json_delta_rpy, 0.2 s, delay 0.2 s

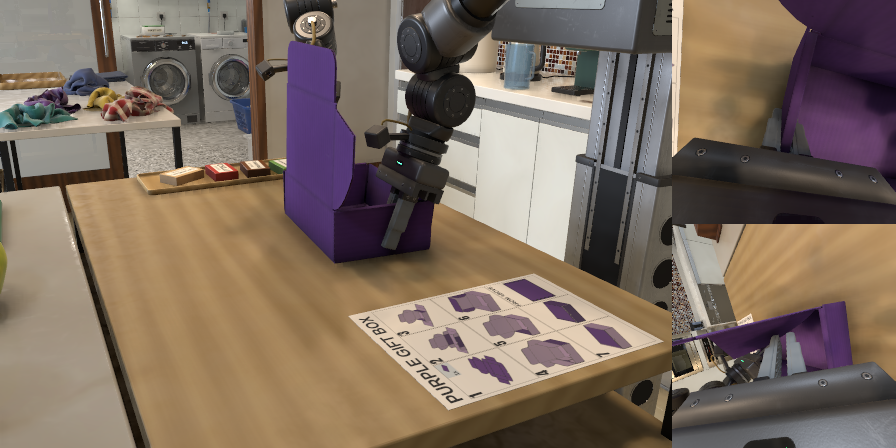R 559 -57 138, 32 66 -67, -2 -71 -71, 9. L 523 148 26, 35 -1 -94, -3 -100 0, 9. Base. Camera 938 903 351, -38 -86 -33, -91 40 0

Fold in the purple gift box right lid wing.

{"right": {"position": {"x": 17.9, "y": 5.9, "z": -0.3}, "rotation": {"roll": 0.2, "pitch": -1.9, "yaw": -1.6}, "grip": 0.09}, "left": {"grip": 0.00}}
